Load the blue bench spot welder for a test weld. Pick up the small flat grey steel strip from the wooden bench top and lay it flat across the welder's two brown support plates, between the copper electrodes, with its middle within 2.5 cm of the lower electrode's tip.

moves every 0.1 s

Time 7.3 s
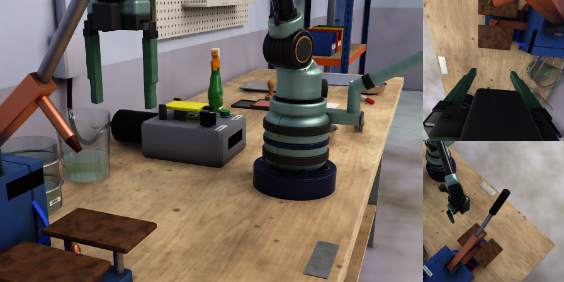C516 R467538427500600500408500539080

hold
R505503500
R513509499499499501472
R522516498498498502500
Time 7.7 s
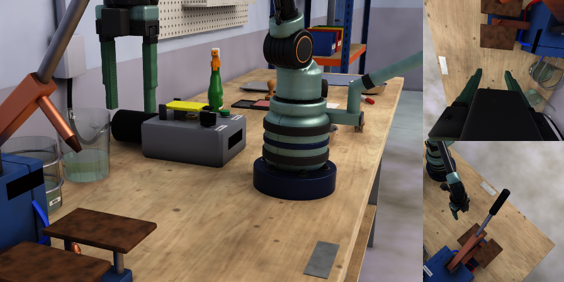C516 R471541427499600498407499538052

R531522497498498502500
R537527497498498502500
R540531497497497502500
R542532497497496502500
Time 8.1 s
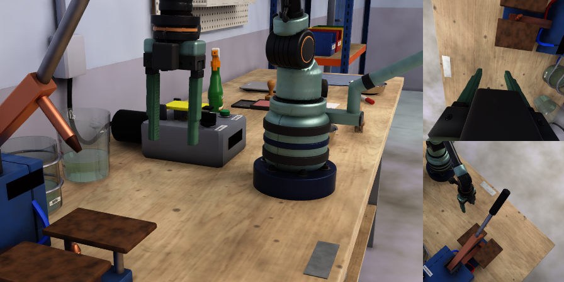C516 R488554426496600494406498534052

R542531497497496502500
R542531497497495501500
R542531496497494501500
R543530496496494501500
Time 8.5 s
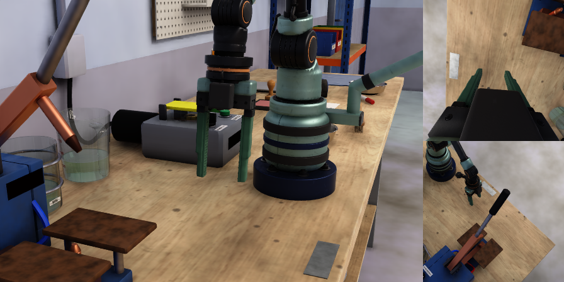C516 R506568424494599489404497526052

R544530496496493501500
R545529495496492500500
R546529494496492500500
R545528494496491500500
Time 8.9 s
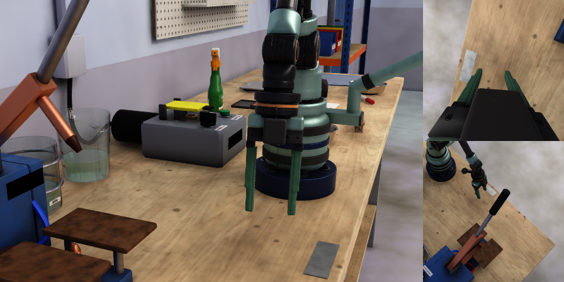C516 R525581422495598482401498515052

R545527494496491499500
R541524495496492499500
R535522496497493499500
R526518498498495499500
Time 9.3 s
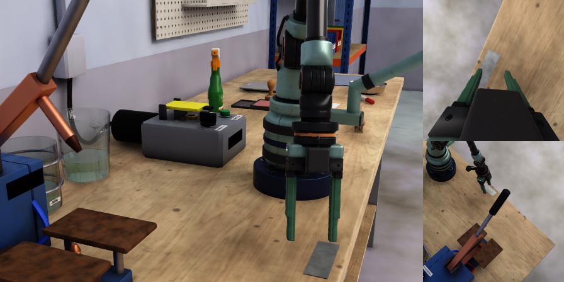C516 R540592421499597477400500503052

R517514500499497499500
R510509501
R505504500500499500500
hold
